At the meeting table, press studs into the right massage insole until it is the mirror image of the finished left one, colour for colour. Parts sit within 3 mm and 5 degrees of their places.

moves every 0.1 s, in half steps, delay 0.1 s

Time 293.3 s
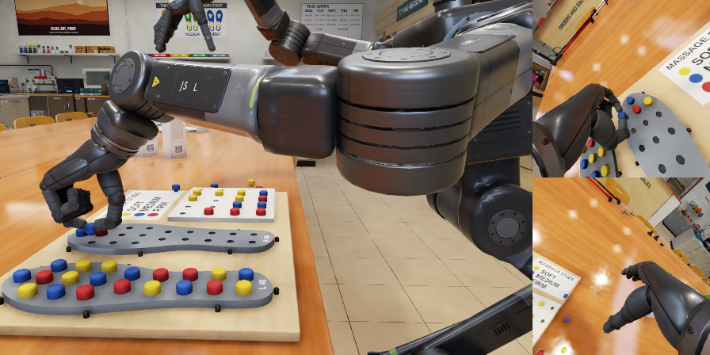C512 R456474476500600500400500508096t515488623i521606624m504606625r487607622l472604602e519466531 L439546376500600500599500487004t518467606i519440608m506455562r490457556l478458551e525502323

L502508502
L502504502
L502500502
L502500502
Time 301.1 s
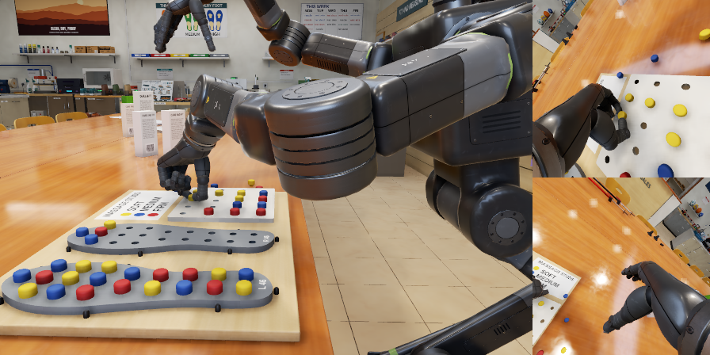C512 R456474476500600500400500508096t515488623i521606624m504606625r487607622l472604602e519466531 L465550429500600499571500430004t518467606i518440607m506456571r490460563l479461557e513508340

Lm500500497r500500497l501499498
Lt501493497m500500497r500500497l500499498
hold
Lm500500497r500499497l500500498
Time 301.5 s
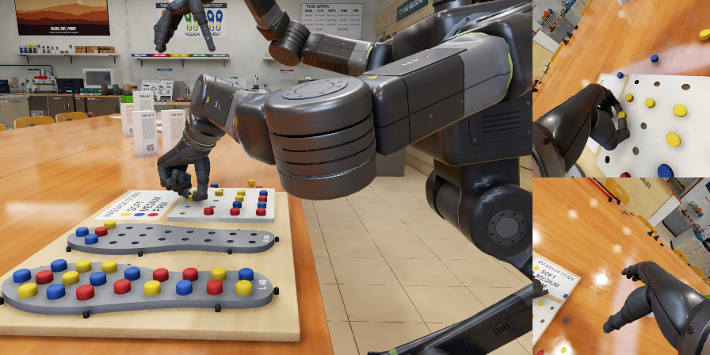C512 R456474476500600500400500508096t515488623i521606624m504606625r487607622l472604602e519466531 L465550429500600500571500430004t518467606i518441608m506456567r490460559l479459554e513508340

hold
Lm500500497l500499498
hold
Lm500499499r499499499l500499499
hold
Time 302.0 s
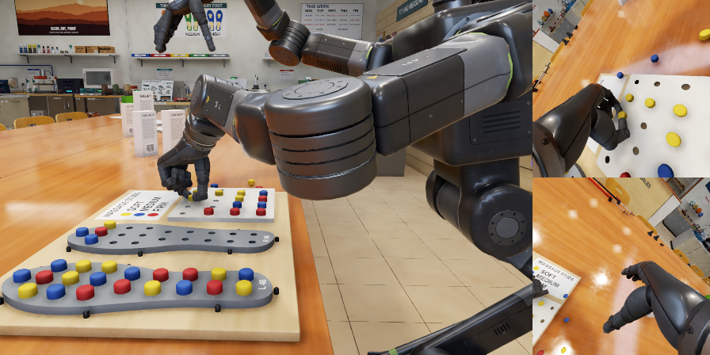C512 R456474476500600500400500508096t515488623i521606624m504606625r487607622l472604602e519466531 L465550429500600500571500430004t518467606i518441608m506456563r490458556l478458552e513508340

hold
L502494500
L502490498
L502484500
L502480500
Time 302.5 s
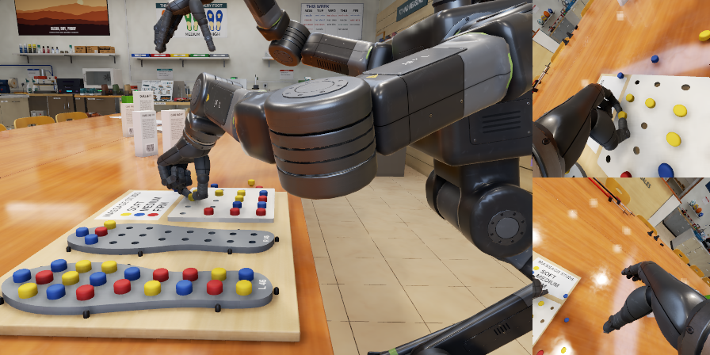C512 R456474476500600500400500508096t515488623i521606624m504606625r487607622l472604602e519466531 L465549429500600499571500430004t518467606i518441608m506455563r490458556l478458551e513507340

L502472502
L500468498
L494466484500506500500
L488470466500512500500
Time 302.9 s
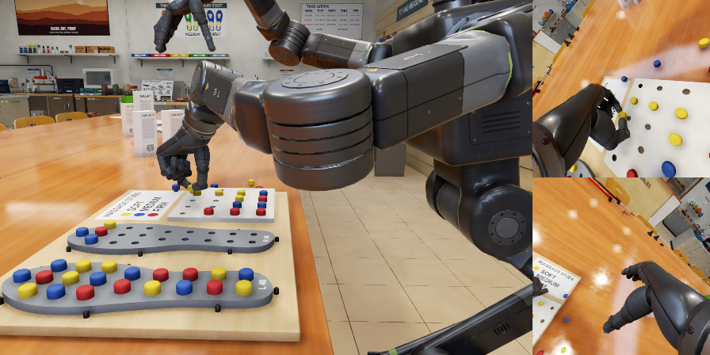C512 R456474476500600500400500508096t515488623i521606624m504606625r487607622l472604602e519466531 L464544429500600500571500430004t518467606i518441608m506455563r490458556l478458551e513505340

L480478444500520500500
L477490428500524500500
L473496420500526500500
L471498418502526500500
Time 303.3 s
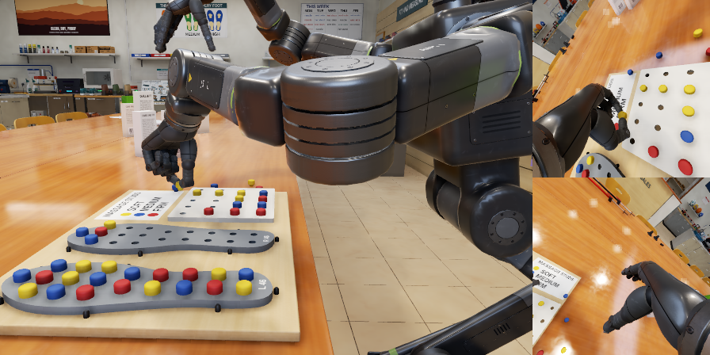C512 R456474476500600500400500508096t515488623i521606624m504606625r487607622l472604602e519466531 L460541418500600499561500421004t518467606i518441608m506455563r490458556l478458551e516503334

L469498418500528498500
L469500420500528500500
L471498420500528500500
L471500420500526500500e506494492
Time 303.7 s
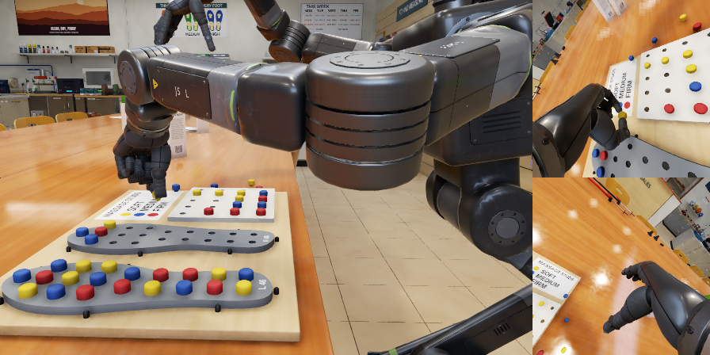C512 R456474476500600500400500508096t515488623i521606624m504606625r487607622l472604602e519466531 L454541402500600500546500411004t518467606i518441608m506455563r490458556l478458551e520502329

L473498426498526500500
L477498438498526500500
L482500454500528500500
L484506464500526500500
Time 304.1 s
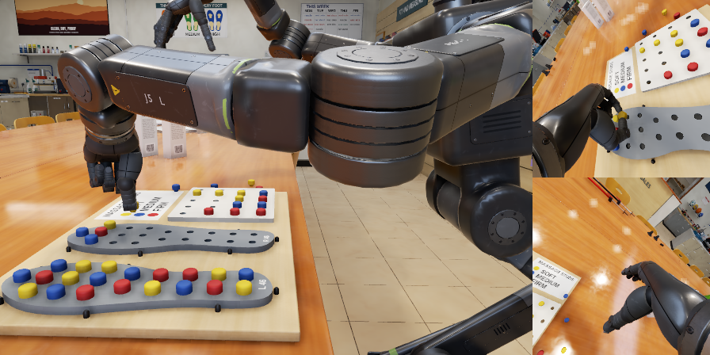C512 R456474476500600500400500508096t515488623i521606624m504606625r487607622l472604602e519466531 L449542388500600500530500404004t518467606i518441608m506455563r490458556l478458551e521501328

L490512478500524500500
L496516490500518502500
L500514498498510502500
L502510500498504500500
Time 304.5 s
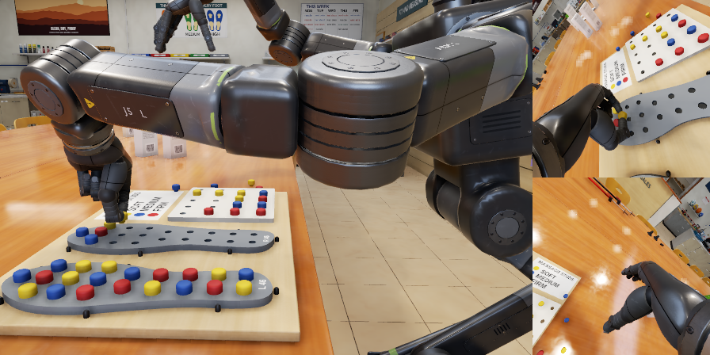C512 R456474476500600500400500508096t515488623i521606624m504606625r487607622l472604602e519466531 L447545384500600500515500401004t518467606i518441608m506455563r490458556l478458551e518502331

L502504502
hold
hold
L502498502
hold
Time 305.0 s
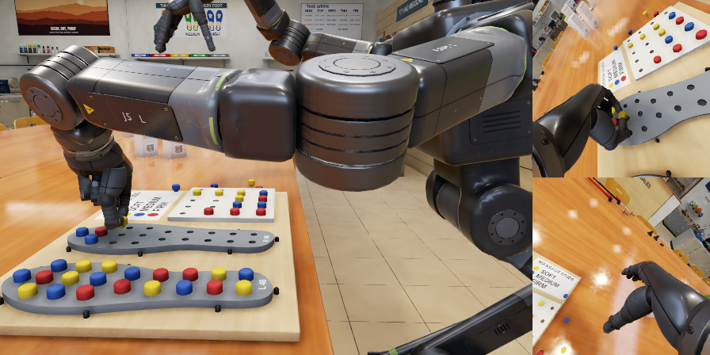C512 R456474476500600500400500508096t515488623i521606624m504606625r487607622l472604602e519466531 L447546384500600500514500401004t518467606i518441608m506455563r490458556l478458551e518503331

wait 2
L502500500
L502502500
L500506500
L500506502
L500506502
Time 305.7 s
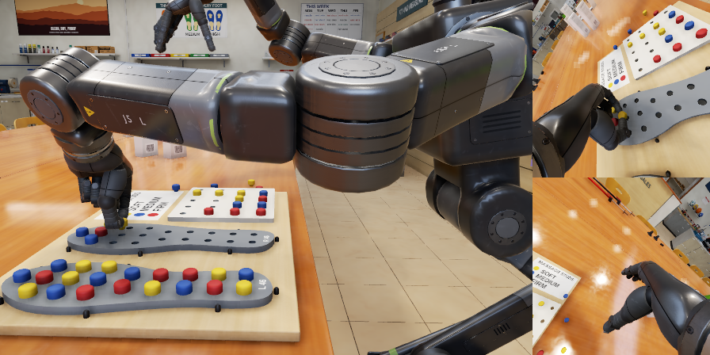C512 R456474476500600500400500508096t515488623i521606624m504606625r487607622l472604602e519466531 L447547384500600500514500401004t518467606i518441608m506455563r490458556l478458551e518503332

hold
L500500502
hold
hold
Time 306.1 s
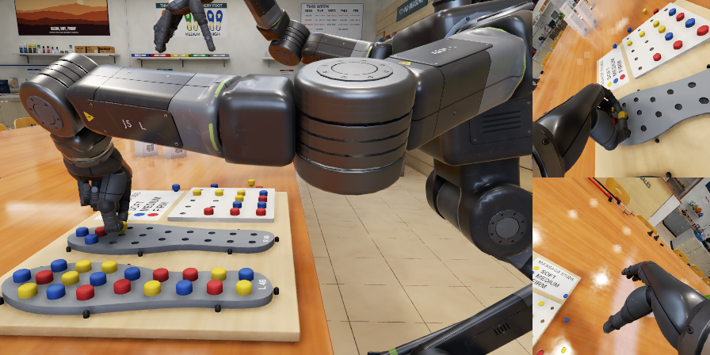C512 R456474476500600500400500508096t515488623i521606624m504606625r487607622l472604602e519466531 L446548384500600500514500401004t518467606i518441608m506455563r490458556l478458551e518504332

L502498500t500494497i502508495m500499499r500499499
hold
hold
L504498500
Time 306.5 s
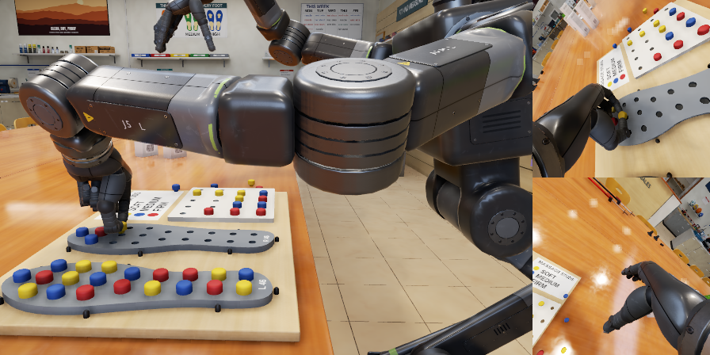C512 R456474476500600500400500508096t515488623i521606624m504606625r487607622l472604602e519466531 L446548384500600500514500401004t518467606i519441608m506455563r490457556l478458551e518504332

L504500500
L504500500
L504500500
hold
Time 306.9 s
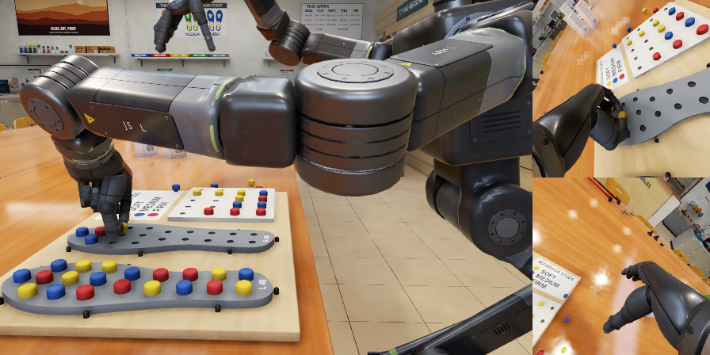C512 R456474476500600500400500508096t515488623i521606624m504606625r487607622l472604602e519466531 L447548384500600500514500401005t518467606i519441608m506454562r490457556l478458551e518504332

hold
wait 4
L500498502
L500500502
L502502500
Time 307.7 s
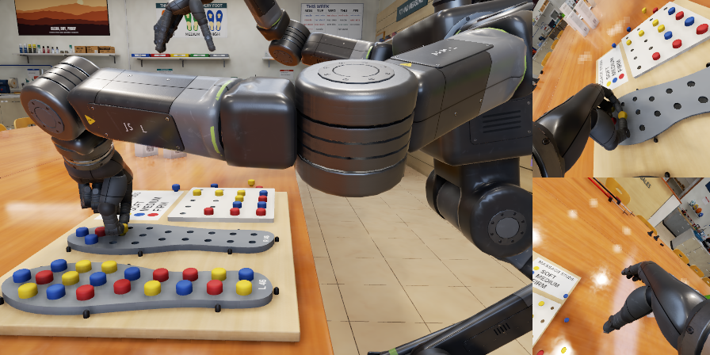C512 R456474476500600500400500508096t515488623i521606624m504606625r487607622l472604602e519466531 L447549384500600500514500401005t518467606i519441608m506454562r490457556l478458551e518504332

L502504500
L502506500
L502506502
L502508502
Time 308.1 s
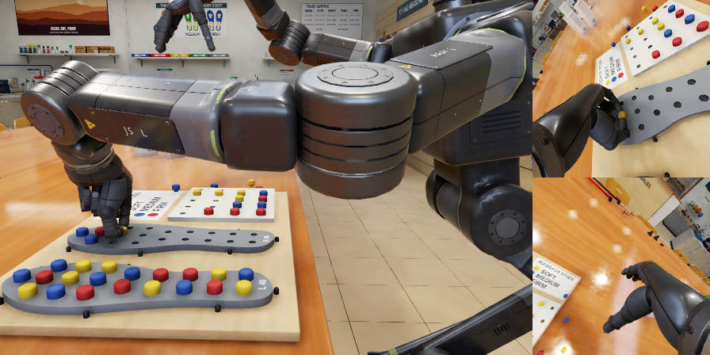C512 R456474476500600500400500508096t515488623i521606624m504606625r487607622l472604602e519466531 L446550384500600500514500401005t518467606i519441608m506454562r490457556l478458551e518505332

L502508502
L502510502
L502510502500500500500
hold
hold
